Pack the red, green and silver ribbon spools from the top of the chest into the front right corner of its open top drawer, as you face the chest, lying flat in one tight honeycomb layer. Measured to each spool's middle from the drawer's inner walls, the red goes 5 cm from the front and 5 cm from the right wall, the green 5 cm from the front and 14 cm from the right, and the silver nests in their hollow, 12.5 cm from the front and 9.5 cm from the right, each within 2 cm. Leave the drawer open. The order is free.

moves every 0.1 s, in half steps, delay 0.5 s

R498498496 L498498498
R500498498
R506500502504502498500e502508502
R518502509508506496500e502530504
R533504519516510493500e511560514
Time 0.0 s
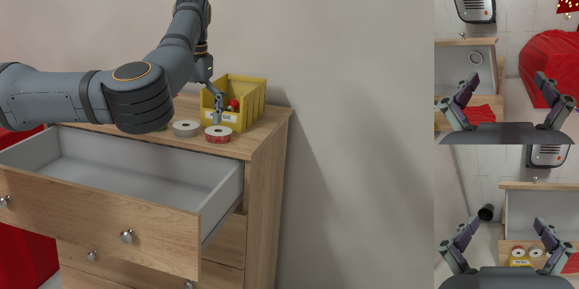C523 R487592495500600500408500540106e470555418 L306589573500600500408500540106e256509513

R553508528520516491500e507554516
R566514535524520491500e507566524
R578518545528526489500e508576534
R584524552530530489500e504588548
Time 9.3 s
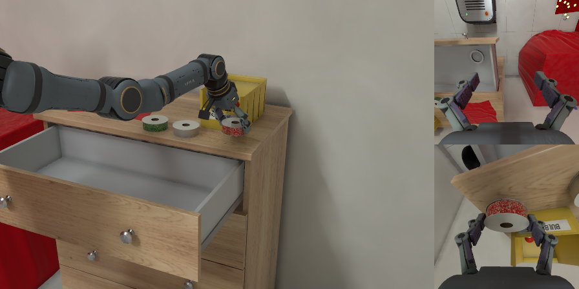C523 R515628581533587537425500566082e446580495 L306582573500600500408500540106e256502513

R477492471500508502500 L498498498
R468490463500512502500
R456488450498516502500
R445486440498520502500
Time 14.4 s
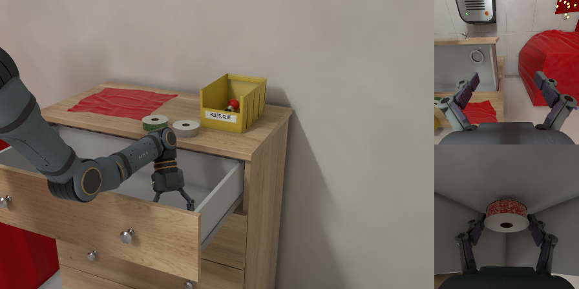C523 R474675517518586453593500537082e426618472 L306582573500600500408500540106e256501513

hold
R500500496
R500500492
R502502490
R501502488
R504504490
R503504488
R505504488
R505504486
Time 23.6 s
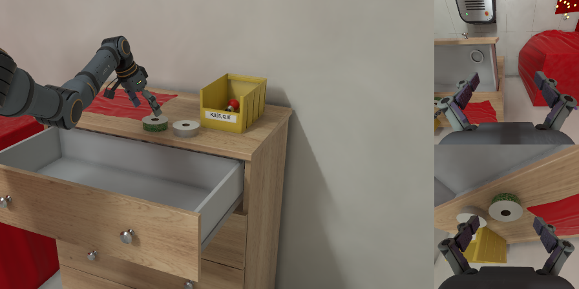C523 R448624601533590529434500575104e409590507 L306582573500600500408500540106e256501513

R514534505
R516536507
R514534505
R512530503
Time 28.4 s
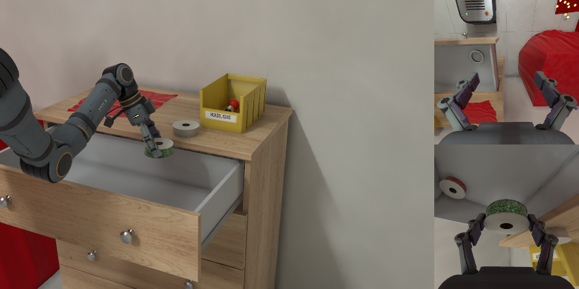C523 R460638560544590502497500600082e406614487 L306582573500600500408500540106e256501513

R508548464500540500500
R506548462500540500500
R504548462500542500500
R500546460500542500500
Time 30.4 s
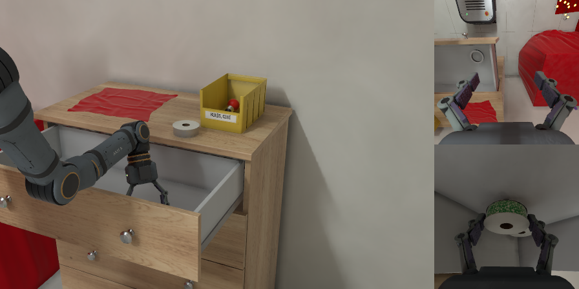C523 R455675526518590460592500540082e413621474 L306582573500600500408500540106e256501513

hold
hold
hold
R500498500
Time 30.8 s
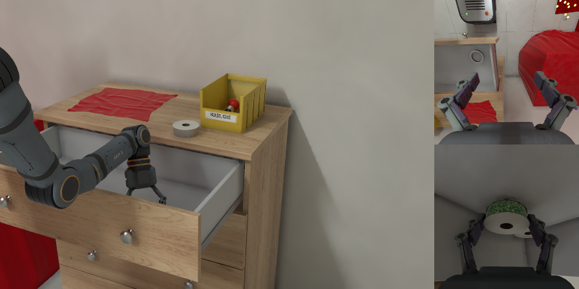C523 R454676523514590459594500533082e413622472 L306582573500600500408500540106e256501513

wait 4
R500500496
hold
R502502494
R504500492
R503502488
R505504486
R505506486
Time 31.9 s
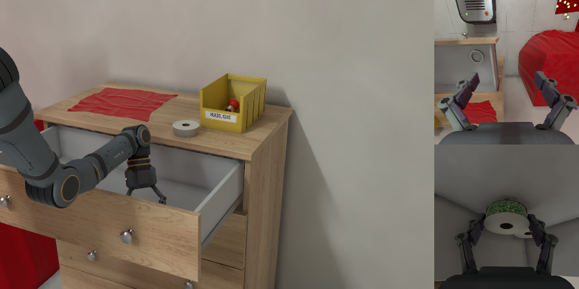C523 R454676524514590459594500533082e414621472 L306582573500600500408500540106e256501513

R505506486
R505506488
R505506488
R504508490
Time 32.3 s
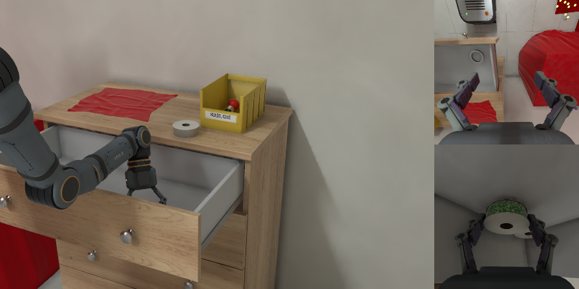C523 R454677523514590459594500533082e414622471 L306582573500600500408500540106e256501513

R504510492
R502510494
R502510496
R500508496
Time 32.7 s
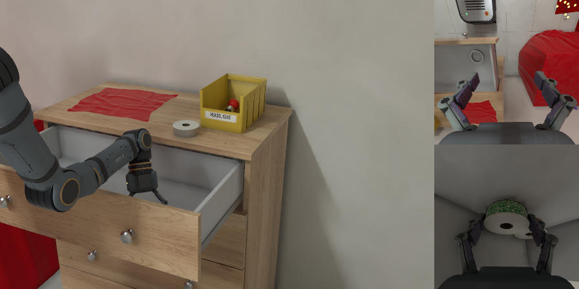C523 R455678521514590459594500533082e414623470 L306582573500600500408500540106e256501513

R500506496
R500498498
hold
hold
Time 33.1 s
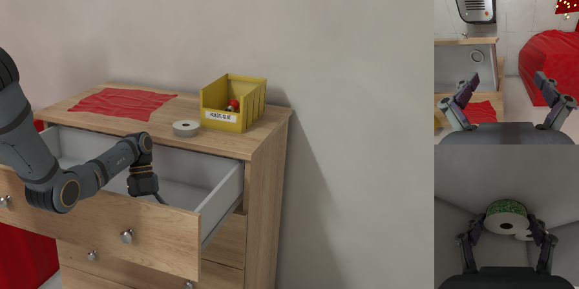C523 R456680519514590459594500533082e415623469 L306582573500600500408500540106e256501513

hold
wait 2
R500498496500500500514
R500498496500500500509
hold
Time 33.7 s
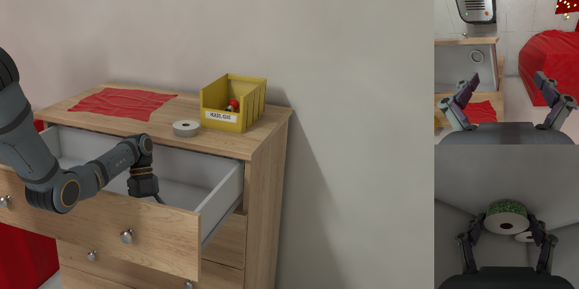C523 R456681519514590459594500533082e415623469 L306582573500600500408500540106e256501513

hold
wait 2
R498494502
R498490506
R495480512
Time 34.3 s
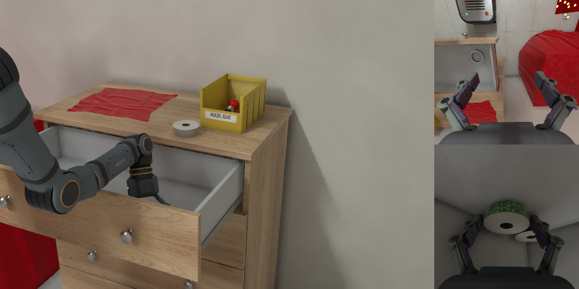C523 R456681519514590459594500533092e414623468 L306582573500600500408500540106e256501513

R493472516
R491460524500498500500
R493454532500492500503
R500452536500482500500
R508456538502472500506
R512462536502464500500
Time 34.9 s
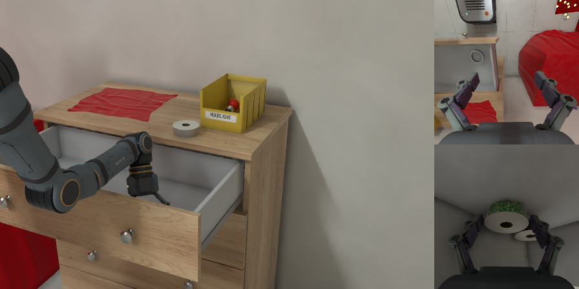C523 R456680520514590459594500533092e414623469 L306582573500600500408500540106e256501513

R516466535504460502500
R516466535504460502500
R516466535504460502504
R513466533502460502500
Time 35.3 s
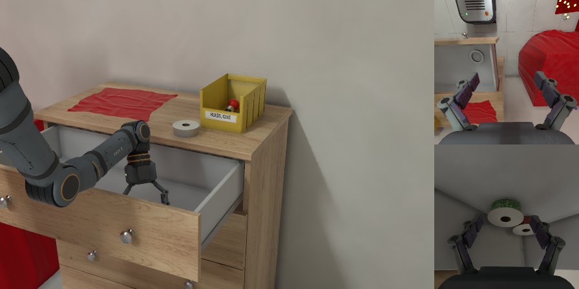C523 R454673525516590459593500537095e413621474 L306582573500600500408500540106e256501513

R513466533502458502500
R511466534502458502500
R511466534502460500503
R511464534502460502500
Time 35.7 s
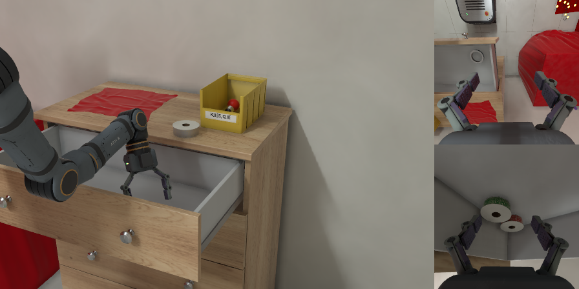C523 R457666532524591466582500557098e412620477 L306582573500600500408500540106e256501513

R511462534502460502500
R511460530502458502500
R509458528502460502500
R509456528502460500500
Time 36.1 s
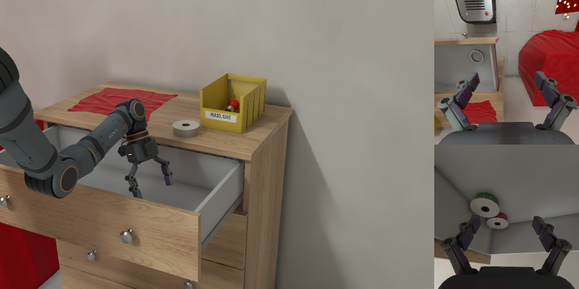C523 R459661538529591472568501574102e411619479 L306582573500600500408500540106e256501513

R507454528500460500500
R507452528500458502500
R505452526500460502500
R507450526500460502500
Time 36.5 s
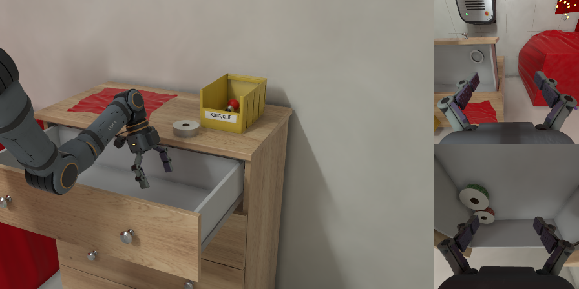C523 R461654545535592482545500589105e411618481 L306582573500600500408500540106e256501513

R505452526500460502500
R507450528500458502500
R507452528502458502500
R509454532502460500500
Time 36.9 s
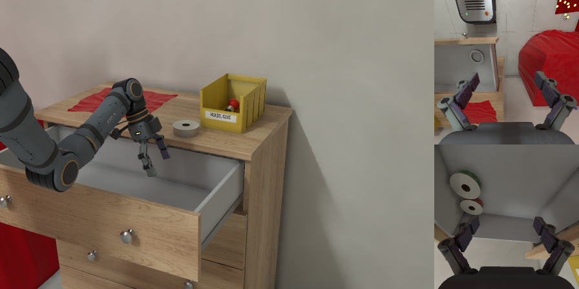C523 R462647550537592491521500598105e411617482 L306582573500600500408500540106e256501513

R510456534500460502500
R512458540500460502500
R512462542500460502500
R514468545500460500500
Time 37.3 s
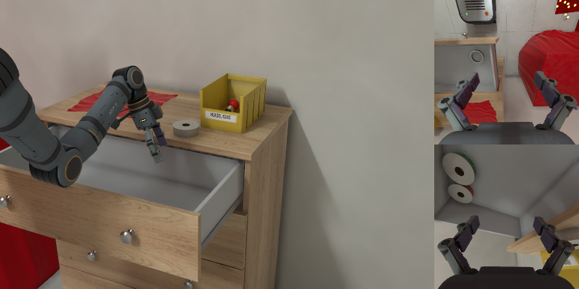C523 R463639555537593501497501600105e413615484 L306582573500600500408500540106e256501513

R516470549500460500500
R518476555500458500500
R521480559502458502500
R525488565502460502500
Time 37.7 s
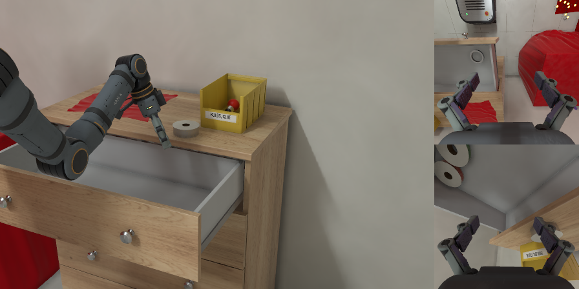C523 R465631561535593510472501596105e416612487 L306582573500600500408500540106e256501513

R527490565502464502500
R525494561502468500500
R520494553502472500500
R516496543502476500500
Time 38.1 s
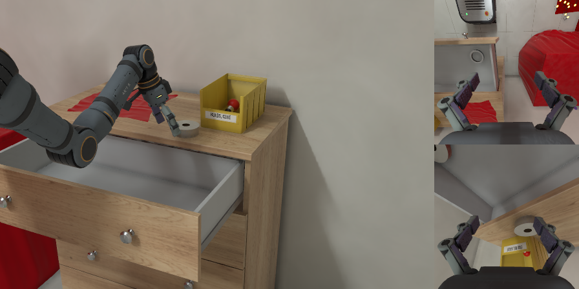C523 R467626570531593517450501586105e420606492 L306582573500600500408500540106e256501513

R511494534502482500500
R509496522502488500500
R505498512502492500500
R504498504
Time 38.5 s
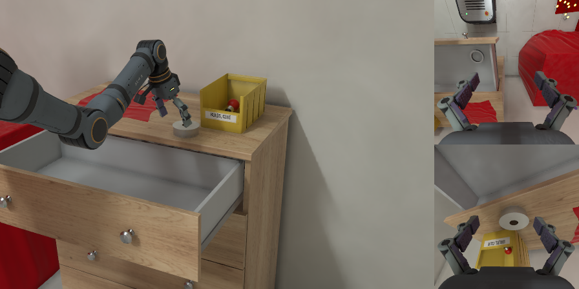C523 R471624582526594523431501573105e426597498 L306582573500600500408500540106e256502513

hold
hold
hold
R500504498
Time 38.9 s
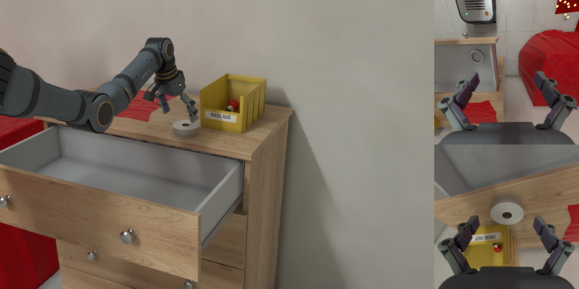C523 R474624588523594526423501564105e428590502 L306582573500600500408500540106e256502513

R502510500
R504520502
R508526504
R508534506
R508538510
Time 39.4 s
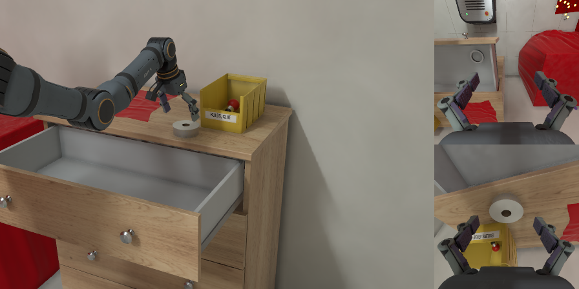C523 R474624590522594527422500562105e429589502 L306582573500600500408500540106e256502513

R508536510
R508532508
R506522504
R504514500
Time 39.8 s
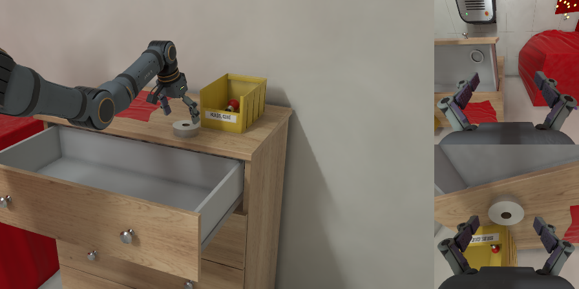C523 R475627591522594527422500562105e429588502 L306582573500600500408500540106e256502513

hold
hold
hold
hold
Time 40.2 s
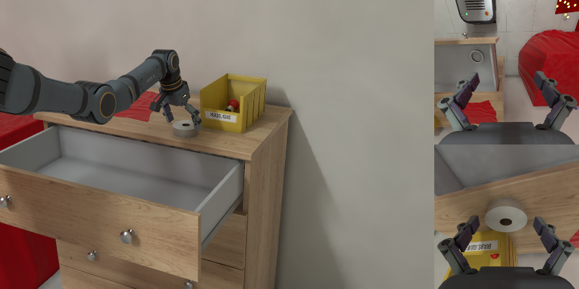C523 R477634593522594527422500562105e430585503 L306582573500600500408500540106e256502513

hold
R500498494
hold
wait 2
R500498494500500500472
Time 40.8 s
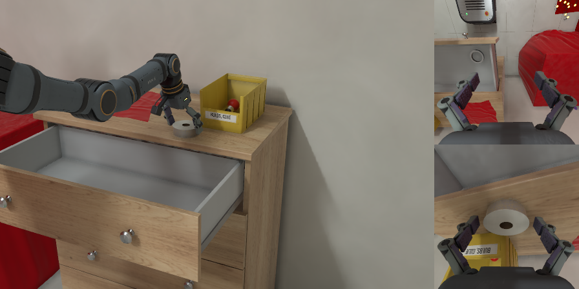C523 R477636593522594527422500562105e430584504 L306582573500600500408500540106e256502513

hold
hold
hold
hold
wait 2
